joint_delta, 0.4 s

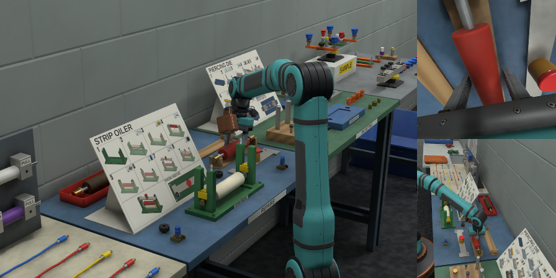R joints 54 4 107 10 76 -132, 439 -454 853, 6 20 -98, -97 26 0, 58. Base. Camera -169 1783 1724, 28 -90 -34, -95 -30 0

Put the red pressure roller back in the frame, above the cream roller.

R499501499499502501475
